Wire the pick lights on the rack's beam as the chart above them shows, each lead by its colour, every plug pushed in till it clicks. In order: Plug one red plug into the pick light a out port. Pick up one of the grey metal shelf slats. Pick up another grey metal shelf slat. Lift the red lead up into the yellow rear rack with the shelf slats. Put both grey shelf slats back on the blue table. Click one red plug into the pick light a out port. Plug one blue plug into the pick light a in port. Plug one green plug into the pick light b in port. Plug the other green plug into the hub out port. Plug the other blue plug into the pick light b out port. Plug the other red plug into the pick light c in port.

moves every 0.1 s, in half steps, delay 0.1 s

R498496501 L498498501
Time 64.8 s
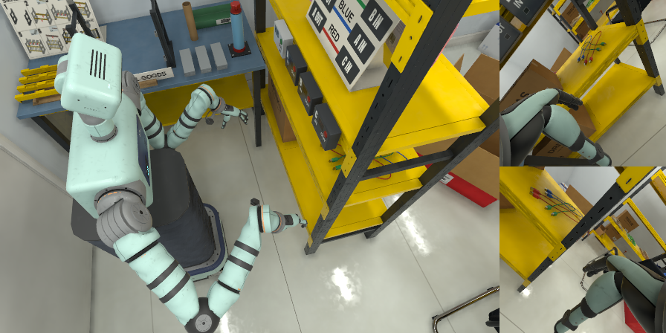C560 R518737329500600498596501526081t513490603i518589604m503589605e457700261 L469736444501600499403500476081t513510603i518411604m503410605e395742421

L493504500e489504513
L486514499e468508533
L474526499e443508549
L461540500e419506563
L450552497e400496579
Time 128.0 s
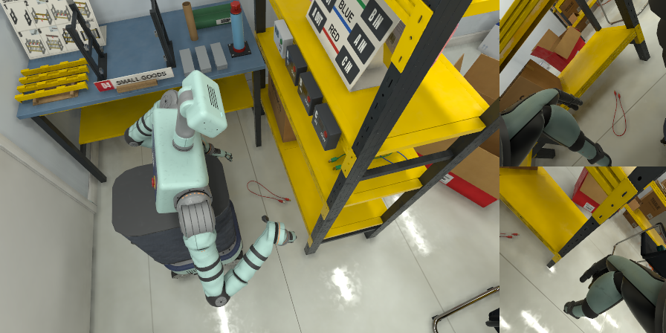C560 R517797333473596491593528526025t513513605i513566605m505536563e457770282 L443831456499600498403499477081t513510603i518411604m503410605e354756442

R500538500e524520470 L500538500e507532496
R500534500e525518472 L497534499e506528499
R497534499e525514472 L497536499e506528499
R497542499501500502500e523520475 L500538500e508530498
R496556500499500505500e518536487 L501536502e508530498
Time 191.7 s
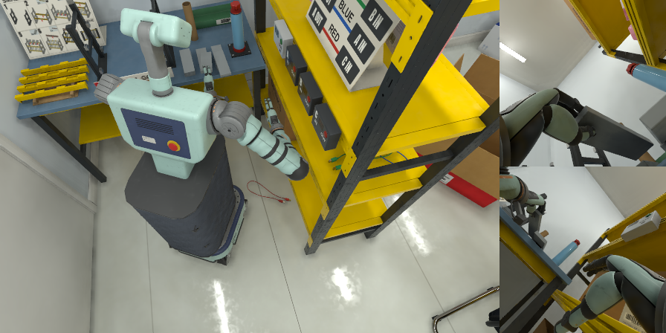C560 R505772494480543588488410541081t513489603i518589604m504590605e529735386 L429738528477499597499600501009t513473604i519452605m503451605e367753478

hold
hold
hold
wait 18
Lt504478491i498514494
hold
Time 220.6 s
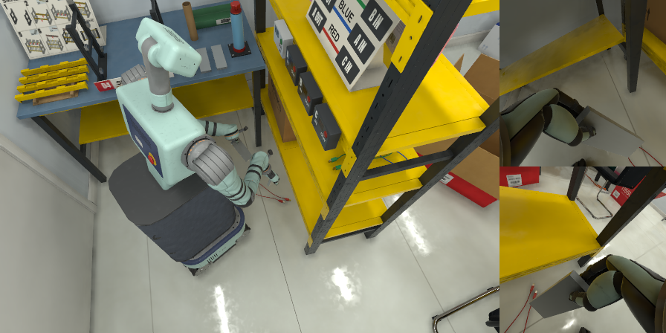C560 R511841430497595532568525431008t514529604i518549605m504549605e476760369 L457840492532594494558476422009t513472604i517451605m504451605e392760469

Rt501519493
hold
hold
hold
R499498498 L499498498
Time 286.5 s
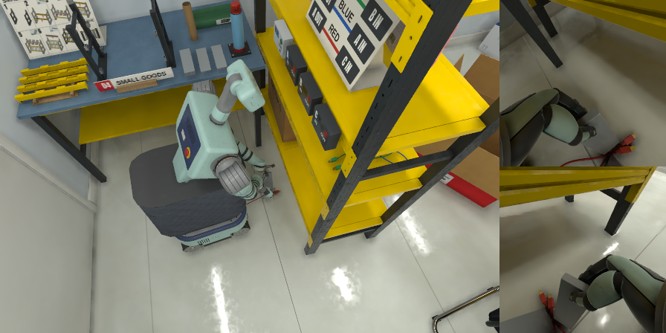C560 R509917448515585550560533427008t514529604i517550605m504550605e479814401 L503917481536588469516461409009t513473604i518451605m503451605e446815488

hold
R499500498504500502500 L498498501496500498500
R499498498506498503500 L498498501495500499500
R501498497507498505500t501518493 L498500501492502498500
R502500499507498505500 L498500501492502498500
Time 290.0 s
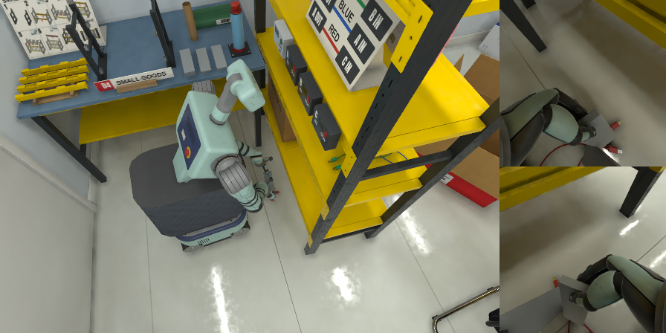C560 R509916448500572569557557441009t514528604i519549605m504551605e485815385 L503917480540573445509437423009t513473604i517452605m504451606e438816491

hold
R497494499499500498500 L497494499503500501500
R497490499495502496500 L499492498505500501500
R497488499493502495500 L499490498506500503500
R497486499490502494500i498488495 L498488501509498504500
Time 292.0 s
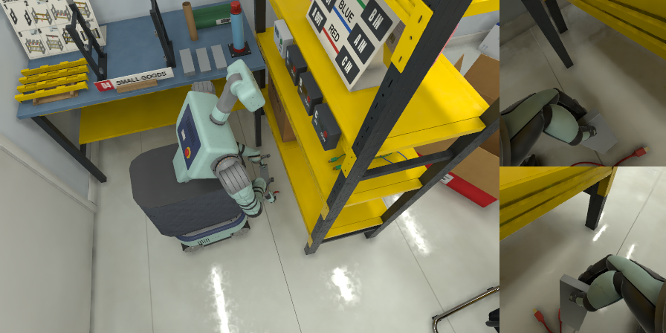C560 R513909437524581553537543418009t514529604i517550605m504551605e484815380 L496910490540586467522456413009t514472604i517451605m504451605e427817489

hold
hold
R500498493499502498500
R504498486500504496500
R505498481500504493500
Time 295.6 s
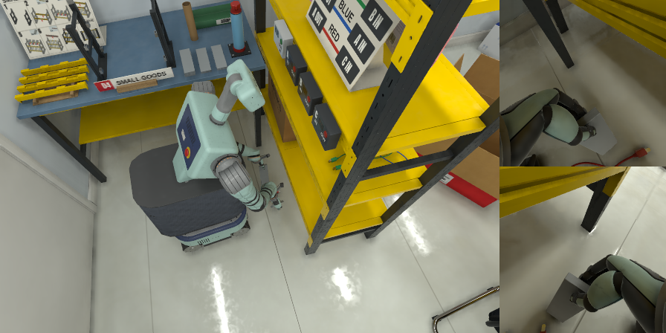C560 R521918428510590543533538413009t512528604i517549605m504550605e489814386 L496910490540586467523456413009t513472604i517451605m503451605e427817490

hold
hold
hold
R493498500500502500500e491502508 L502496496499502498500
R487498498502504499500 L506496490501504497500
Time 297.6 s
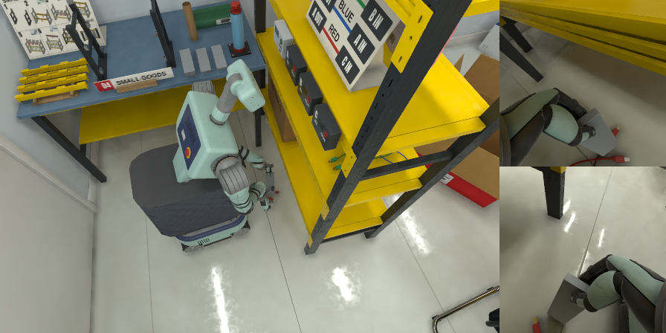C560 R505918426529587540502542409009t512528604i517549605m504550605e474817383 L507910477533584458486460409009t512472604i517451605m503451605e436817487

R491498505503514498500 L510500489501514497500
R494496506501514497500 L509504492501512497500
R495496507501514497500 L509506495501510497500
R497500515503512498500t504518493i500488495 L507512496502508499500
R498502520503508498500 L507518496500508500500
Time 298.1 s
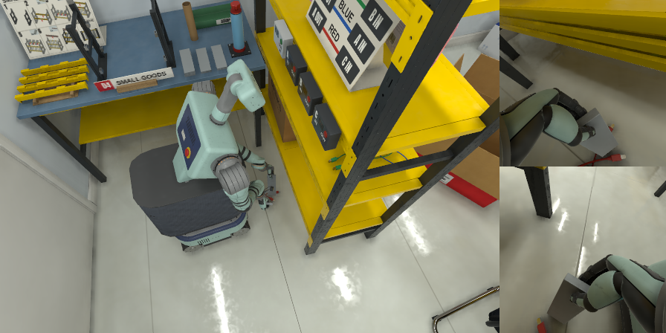C560 R503918428536585538490544411009t512528604i517549605m504550605e472817387 L510913475530584455475461411009t512472604i517451605m503451605e440816487

R497500518502504499500 L504516495
R498500513501504502500 L501508497500502500500
R497498506 L499502498500502500500
R499496503
hold
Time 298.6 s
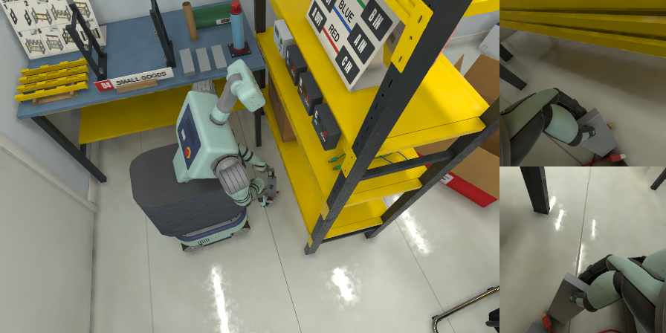C560 R503919432538585538487545412009t513528604i518549605m504550605e473816393 L511917474528584454471461412009t512472604i517451605m503451605e447815486

hold
R499496498501500497500 L499494503
R499494498500502496500 L499494503500498500500
R500492500499504494500 L501496502500496500500e510500506
R498492501500506493500 L501496502502494499500
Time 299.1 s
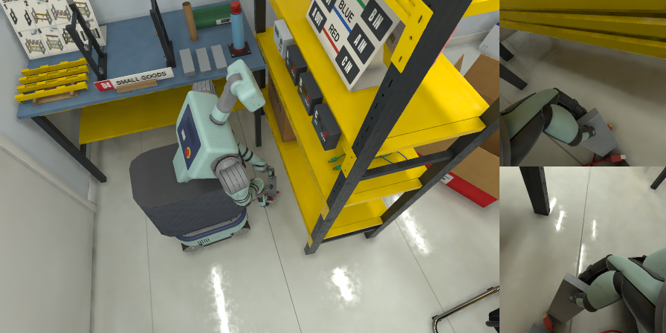C560 R503919432540584537487545412009t513528604i518549605m504550605e472816393 L511916474528584454472461412009t512472604i517451605m503451605e446815486

R498492501500506493500e506498506 L500496500500494500500
R497492502498504492500 Le511498503
R499494505499504494500 L496498498498498501500
R500496507e513498514 L495500496497500502500
R501496513 L498498492496500500500
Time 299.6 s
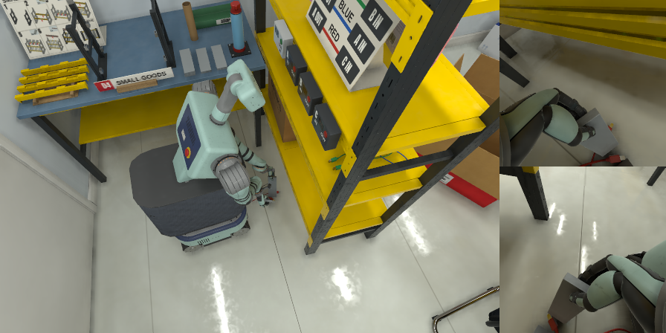C560 R503918433546582534485545412009t513528604i518549605m504550605e473815395 L511917474530584455476461411009t512472604i517451605m503450605e448815487

R503496517 L499496491496500500500
R503494512503498498500e512498509 L499494494496502500500
R501494509506498499500 L499492494496502500500
R500494504506498499500 L497494495496502500500t502482493m501508496
L496496498
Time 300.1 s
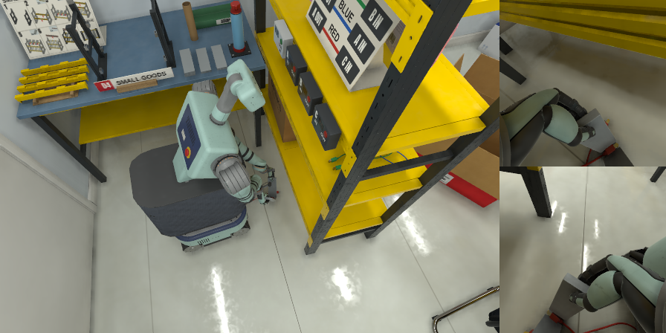C560 R504917436547580537487548413009t513528604i518549605m504550605e476815397 L511917472529582451475457413009t512472604i517451605m503450605e448815487

R500494500503498498500
R500494500 L497496499498500501500
hold
L500494500
hold
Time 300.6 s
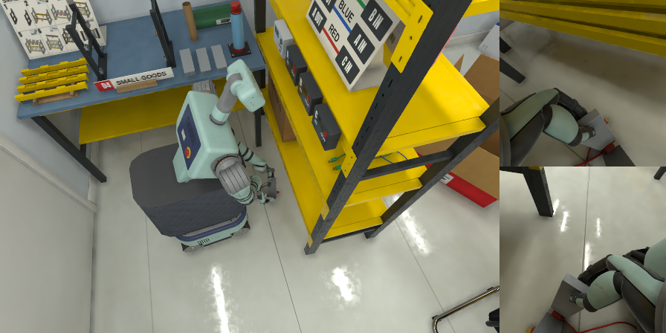C560 R504917436547579539488549414009t513528604i518549605m504550605e475815395 L511917472528582450475456414009t512472604i517451605m503450605e447815487

hold
R499498503502500499500 L499496498497500499500
R499498503504500500500 L499496498496502500500
R500496504506498499500 L498494497494502501500
R500494504507496496500 L499494494493502500500
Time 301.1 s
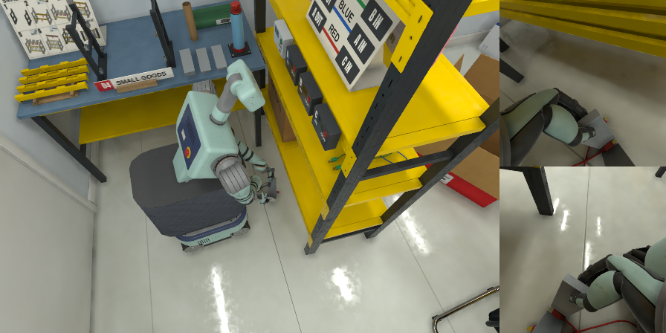C560 R504917437547579540488551415009t513528604i518549605m504550605e475815395 L511916471527581448474454415009t512473604i517451605m503451605e447815488

R500494504507498496500 L498496492493502500500t503480493
R501494506508498498500 L498494492491502501500
R501494506508496498500 L498494492491504501500
R500496507510496497500 L498494492491504501500
R501496506508498498500 L497494495491502501500
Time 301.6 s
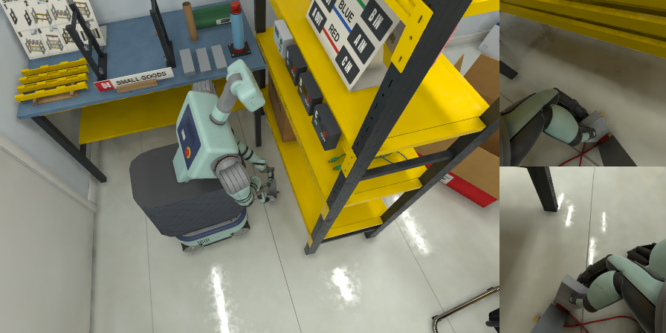C560 R504917439548575546492556418010t513527604i518548604m504550605e474816393 L510916469526577442473449419010t512474605i517452605m503450605e446815489

R500496504506498499500 L498494497
R499496503
hold
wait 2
Rt505520493
hold
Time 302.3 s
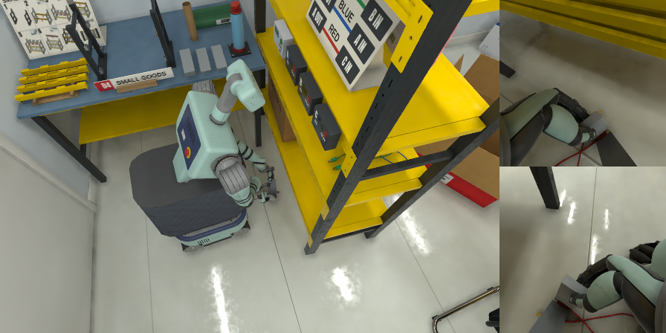C560 R504916440548573549493558419010t513527604i518548604m504551605e474816392 L510916469526576440472447420011t512475605i517452605m503450605e446815490

R501494502
R501492502 L497492499t504478492i500509497
R498486501502498496500 L497486499497498499500
R498480501 L496480500496498498500
R499478503501496495500 L496476500496498498500
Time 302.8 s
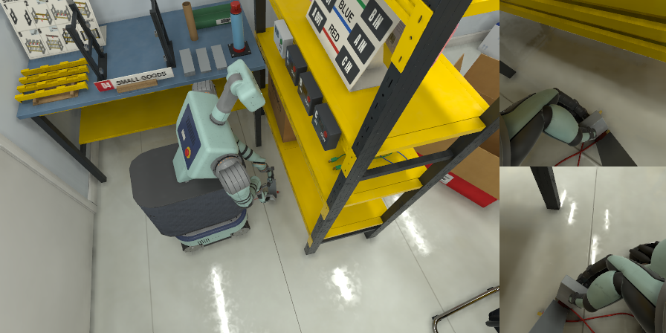C560 R504915440548573549494558419010t513526605i518548604m504551605e474816390 L510915469526576441473447420011t512474605i518452605m503450605e444816490

R502480503 L496478500496496498500
R502484503502496496500 L496482505497496495500
R501490506501492495500 L497490506497494495500
R503496510501490495500 L497496506496492498500
R504496511501490497500 L495496507496490498500
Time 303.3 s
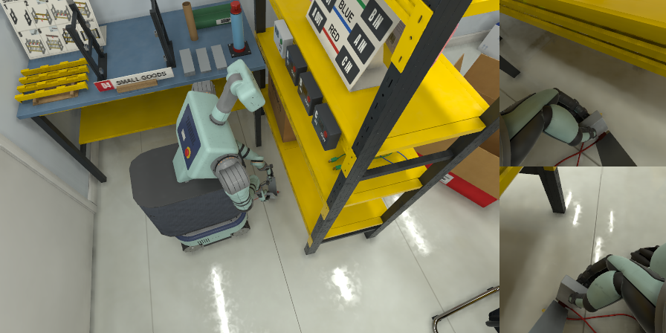C560 R505911441549571551500558419010t514526605i518548604m504550605e473816387 L509911470531575441474447419011t512474605i518452605m503450605e437817492

R504496511502492499500 L494494510498490497500
R505496513502492496500 L495496512498492497500
R508496514502490496500t504521492 L495496515496492498500
R509494516502490496500 L494496517499490498500
R509496516501490497500 L496498516499490498500
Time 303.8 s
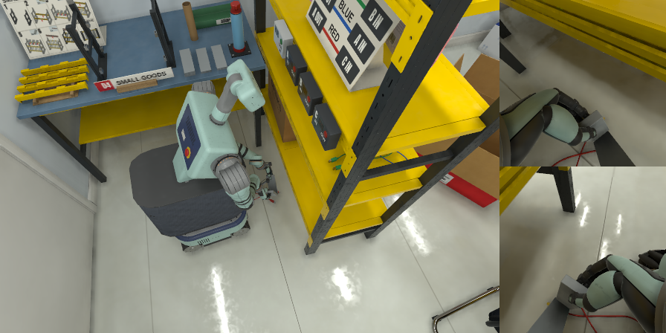C560 R506911445546570555508558419010t514526605i518548604m504550605e474816389 L508911473538573443480447418011t512474605i518452605m503450605e434817492

R507498517501490497500 L497498515498492497500
R507496517502492496500 L496498516498492497500
R507496517502492496500 L496496516499490498500
R507496517501490497500 L496496516499490498500t504479492m500508498
R506496515501490497500 L495496515498492497500
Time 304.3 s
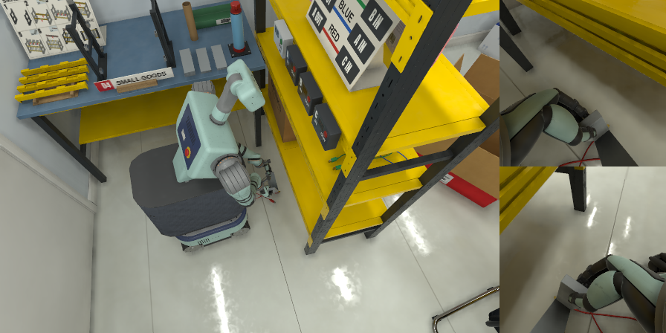C560 R509911449543569559517558420010t514527605i518548604m504550605e476815393 L507911478545572447486447416011t513474605i518451605m503450605e432817492

R504496514502490499500 L495496515498492497500
R504496514502490499500 L495498515501490497500
R503498517502490496500 L492498514501490497500
R503500517502492496500 L491498512498492497500
R502500515502492499500e512494521 L491500512498492497500
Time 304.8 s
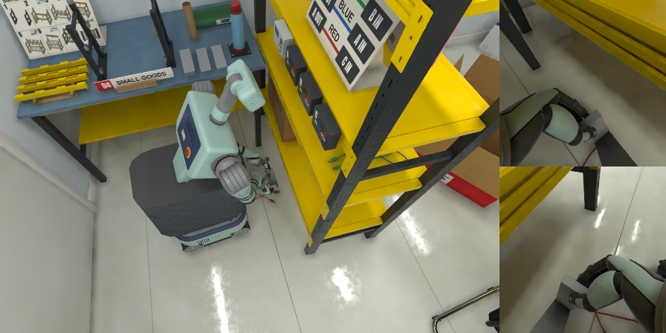C560 R510912454539568562526557422010t514526605i518548604m504550605e477815397 L506911483551571452493448415011t513474605i518451605m502450606e430817491

R501500513502490499500 L493500511499490498500
R503500512502490496500 L492500509499490498500
R502500511502492499500e509494523 L492502507498492497500
R501504509502492499500t502521492i498490496 L496506505499494498500
R501510506502494499500e502486543 L498508501499496498500
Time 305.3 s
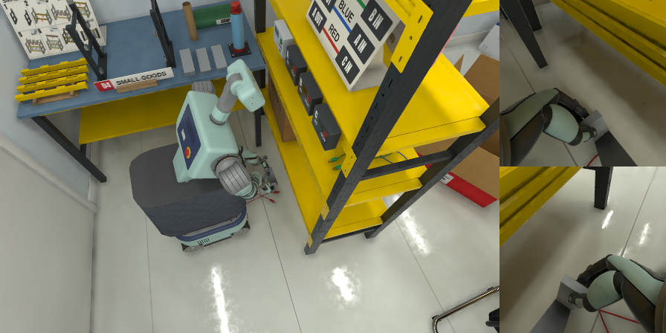C560 R511913457535567566533557425010t514526605i518548604m504550605e479813402 L504912486556570456499448415011t513474605i518451605m502450606e428817489

R502510503 L498510501499496498500
R503504501 L500508500
Re490482543 L500504500
hold
hold
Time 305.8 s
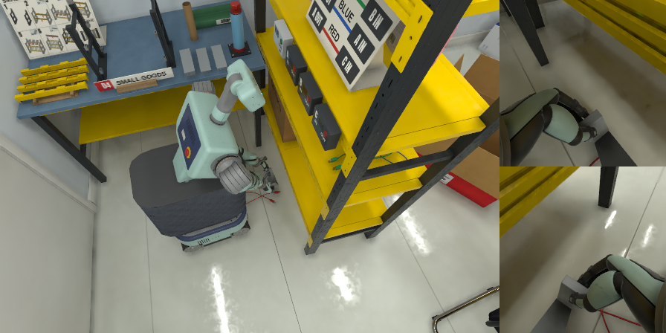C560 R511915458533566567536557426010t513527604i516548604m504551605e478808415 L504915487558570458501448415011t513474605i518451605m502450606e431817487

L499496498498500501500
hold
hold
hold
R497492499500500500500e510516466 L497492499
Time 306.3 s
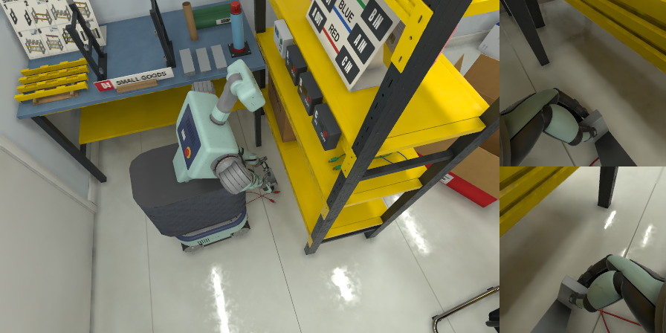C560 R511915458533567567535557426010t513527604i516548604m504551605e477808416 L504915487558570458501448415011t513474605i518451605m502450606e431817487

R496486498 L496488500500500500500
R496480493497502499500 L496482500503500501500
R495476491495504499500 L494478501504500502500t502478491m501508496
R494478490493504500500 L496484500503500505500
R496482489494504501500 L498488497501500506500
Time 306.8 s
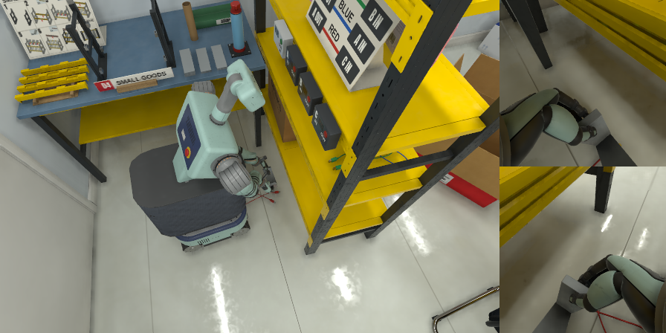C560 R510912457535570563534553422010t513527604i516549604m504550605e480812403 L502912487556573460503450413010t514473604i518451605m503451606e428817487

R500486488495502503500 L499492494500500507500
R500492488495502507500 L502496492500500507500
R503496485496502509500 L505496488499502510500t501480492i499511495
R503496482498502508500 L504496486499502510500
R504498479497502511500 L504498486499500510500
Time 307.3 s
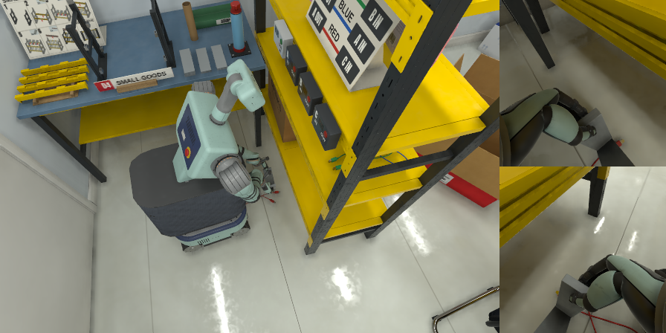C560 R510910453532575558529550419009t513528604i516549605m504550605e483814397 L503911485550577460506451413009t514472604i517450605m503450605e429817487

R505498481497500511500 L504498486499500510500
R506498483499500510500 L505496488499500510500
R504498484496502509500 L504498491499500510500
R502502487496502509500 L503504494498502508500
R501508490498500508500e494502506 L501508495499502505500
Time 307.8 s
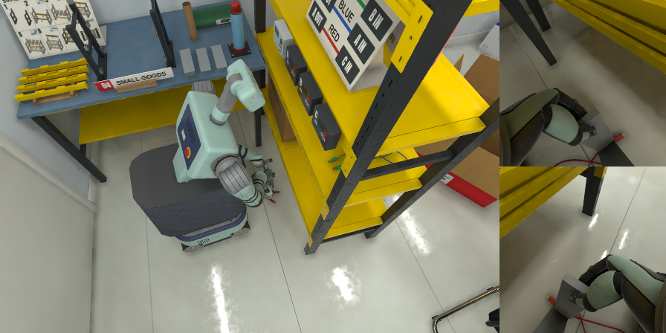C560 R511911448525580555523550417009t513528604i516549605m504550605e485814392 L504912481542581459511451414009t514472604i517450605m503450605e433817487

R500508493499500505500 L500508496499500505500
R500504496499500503500 L501504497
R501502497 L499500498
L499498498501500502500
hold
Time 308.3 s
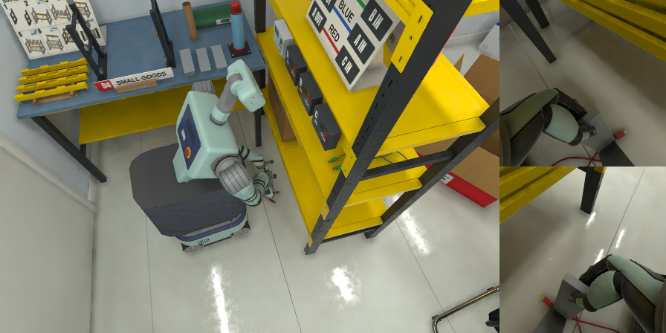C560 R511914447522581554521550416009t514528604i516549605m504550605e484814393 L504914481539582458512451414009t514472604i517450605m503450605e437816486

Lt500481493i500512496
hold
Rt501520493i501489496 L498496501
R499498498497500499500 L498496501502500499500
R499498498495498496500 L498496501504500500500
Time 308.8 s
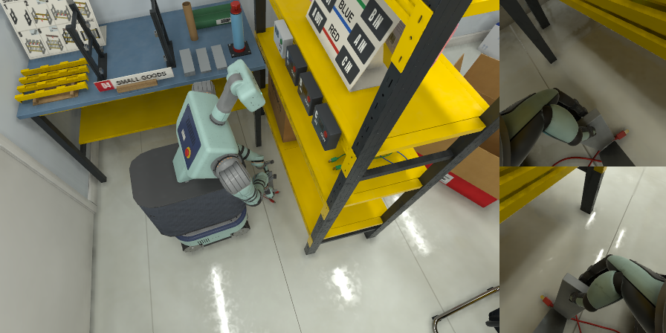C560 R511914447522581554521550416009t513528604i517549605m504550605e484814393 L503914481539582459512451414009t513472604i518451605m503450605e438816486

R498498501494498494500 L499498498507502500500e511500507
R498500501494498494500 L499500498507502500500
R500500500495498496500 L497500499505502501500
R499498498496498498500 L498498501504502500500
R499498498498498497500 L500498500
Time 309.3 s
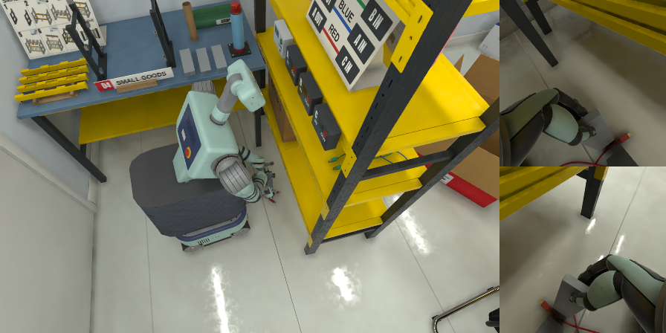C560 R511915447525583550525544414009t513528604i518549605m504551605e483814397 L503915481538585463511456411009t513472604i518451605m503450605e439816487

L499498498503500501500
L499496498
R499496498 L500494500500500500500
hold
hold
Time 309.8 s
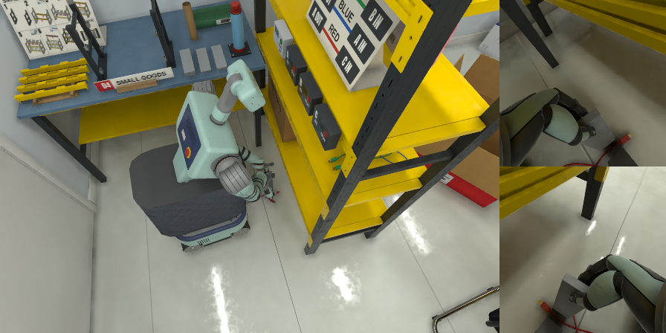C560 R511915446525583550526544414009t513528605i518550605m504551605e483814398 L503915481538585464511458410009t513472604i518451605m503450605e440816486

R499498498500502500500 L500498500
L501498502497500499500
R499500498501504502500 L501498502496500500500
R497502499504504502500e491500508 L501498502496500500500
R497502499505504504500 L501500502496500500500
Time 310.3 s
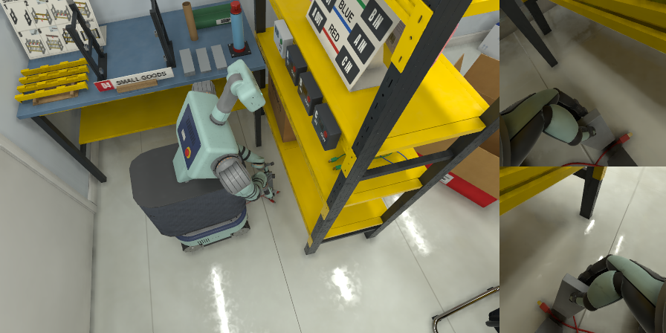C560 R511916446526583549523544413009t513528605i518549605m504551605e483813399 L504916481538585462511456411009t513472604i518451605m503450605e440816487

R498502497504504502500 L501500502
R499504498503504501500 L498500501497500499500
R497504499504504502500 L497500499
R498500501 L499500498498500501500
hold
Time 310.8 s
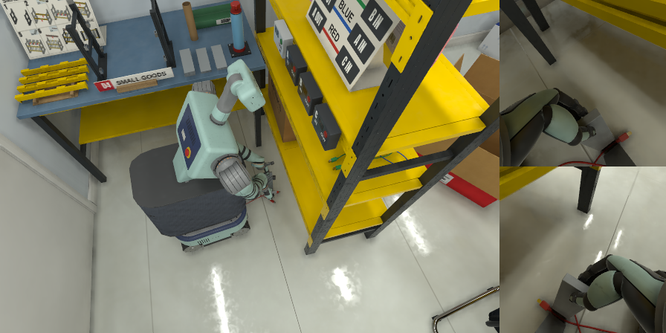C560 R511918446525582551519548414009t513528605i518549605m504551605e482813401 L504917481538584460511453412009t513472604i518451605m503450605e441816487

R500496500t501519492m500492496 L499498498
hold
L500496500
hold
hold
Re510496506
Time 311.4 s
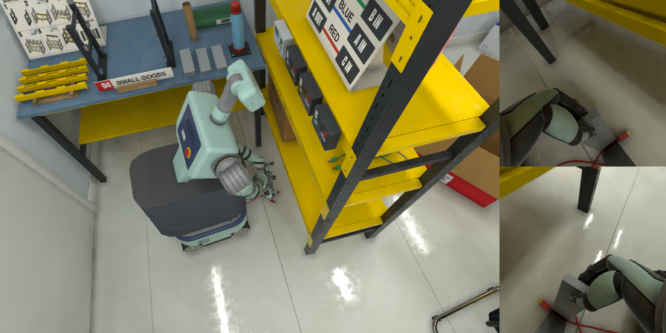C560 R511918446525582552519548414009t513528604i518549605m503551605e482813402 L504917481537584460511453412009t512472604i518451605m503450605e442816487

R499498498 L500498500
hold
R500498500 L499498498
R502500499 L499498498
hold
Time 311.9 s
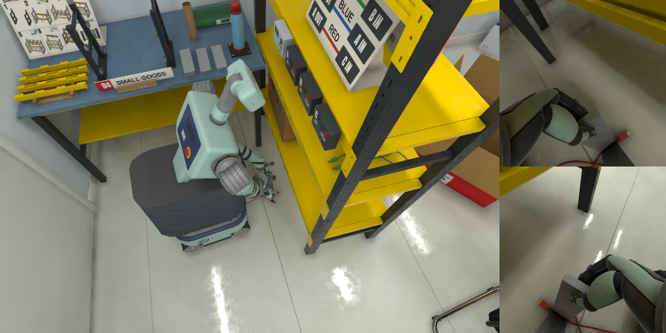C560 R511919446525582551519548414009t513528604i518549605m503551605e483812403 L504918481537584460511453412009t513472604i518451605m503450605e443816487

hold
R498496501 L500500500
L500502500
R498496501
R498498504503500501500 L498500497497502499500
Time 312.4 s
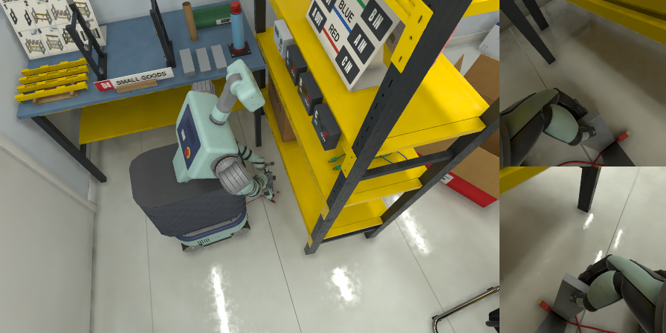C560 R511919446525582552519548414009t513528604i518549605m503551605e482812405 L504918481537584460511453412009t513472604i518451605m503451605e443815487

R499496505504498500500 L499500494t502480492m501508496
R499496505504498500500 L500500493496500498500
R499496505504498500500 L500500493495500499500
R499496505505500501500 L500500493495502499500
R500496504505500501500 L499500491495502499500
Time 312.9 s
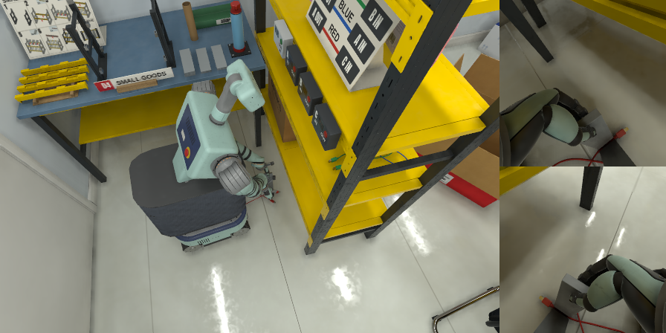C560 R510919448525580554520551416009t513528604i518549605m503550605e482812403 L504918480538582457510450414009t513473604i518452605m503451604e443816487

R498496504507498500500 L499500491495502499500
R499496505507498500500 L500500493495500499500
R500496507506498499500 L500500493493500500500
R499496505504498500500 L500498493493502500500i499508497m500506498
R499496505505498501500 L500498493495502499500
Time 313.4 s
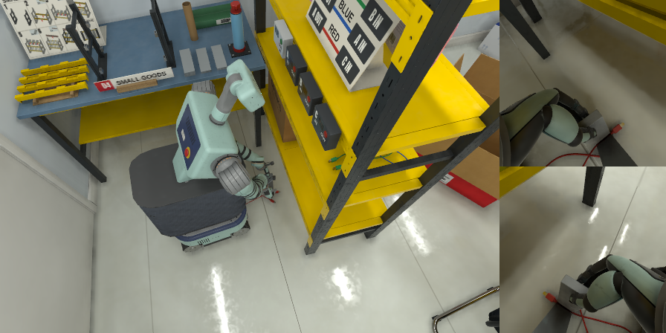C560 R510918449524578558521555419010t513527604i518548605m504551604e482813401 L504918478538580453509446416010t513475604i518453605m503451604e442816488

hold
R499498503504500500500
L500500496497500499500
hold
R499498503
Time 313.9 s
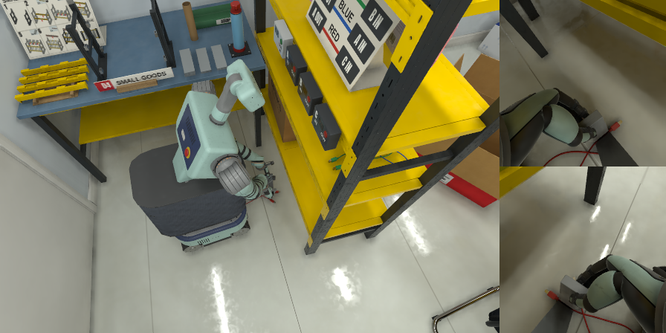C560 R510918450523577560521556420010t513527604i518548604m504551604e482813401 L505918477538579451508445417011t513474604i518452605m503450605e442816488

hold
hold
hold
R497496502 L498498497496500498500
R496496500503500498500 L495498496498500497500
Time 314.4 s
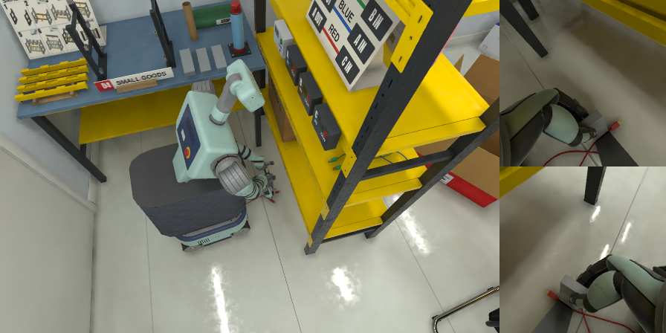C560 R510918450523577560521556420010t513527604i518548604m504551604e482813401 L504918477538579451508445417011t513474604i518452605m503450605e442816488

R496494500504498495500e487504494 L495496496500500496500
R494492501505498493500 L493494495499500494500
R491492501505498493500t503521492m501493497 L491494496498500492500
R490490499505498493500 L492492498499500491500e485502506
R492490498505500493500 L492490498499500491500
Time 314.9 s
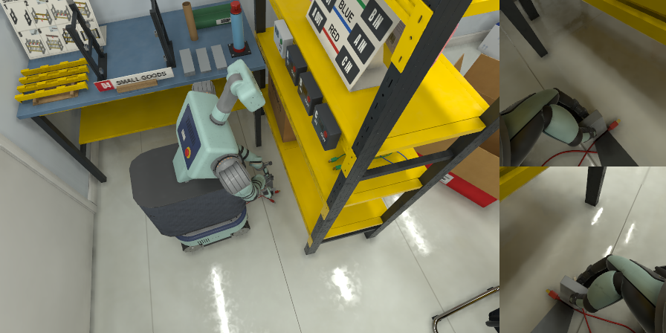C560 R509918450526575561525556421011t512527604i518548605m504552605e480814399 L503917477542577452505445417011t513474604i518451605m503450605e438816487

R495490499504500491500 L492492498499500491500
R495490499504498491500 L494492497499498491500
R494492497505498493500 L494492497498498492500
R496492498505498493500 L494492497499500491500
R500496500500500500500 L500496500500500500500
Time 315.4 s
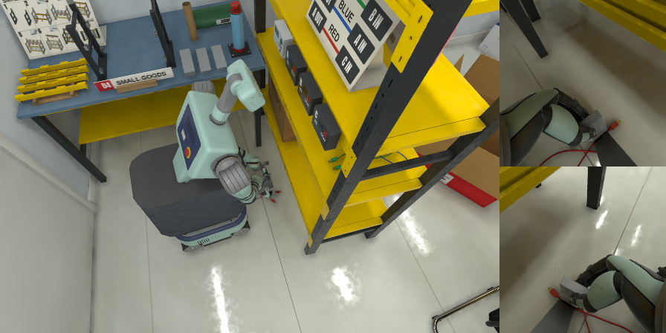C560 R508916450531571563530556422011t512527604i518549605m505552605e477815396 L502916476548574453502445416011t512474604i518451605m503450605e433817487

hold
Rt505521492 Lt504479492i499510496m501509496
hold
R499496498
hold
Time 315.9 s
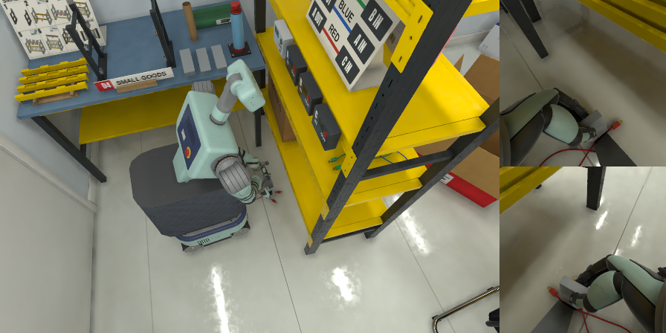C560 R508916450531572562530555422011t513527604i518549605m505552605e477815396 L502916477548574453503446416011t513474604i517451605m503450605e433817487

hold
hold
hold
hold
hold
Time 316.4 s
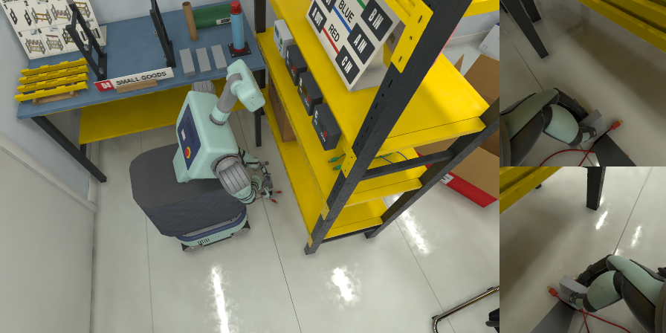C560 R508916449531572562530555422011t513527604i518549605m505552605e477815396 L502916477548574453503446416011t513474604i517451605m503450605e433817487

hold
hold
hold
hold
hold
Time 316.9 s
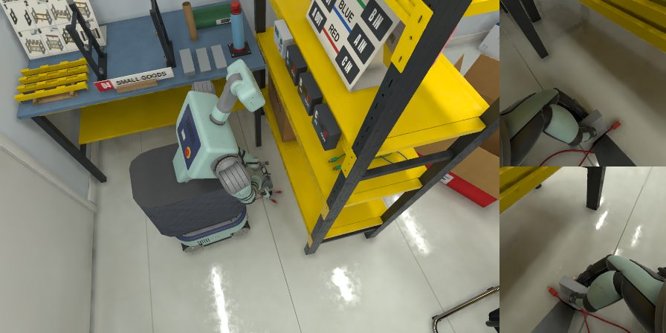C560 R508916450531572562530555422011t513527604i518549605m505552605e477815396 L502916477548574453503446416011t513474604i517451605m503450605e433817487

hold
hold
hold
hold
hold
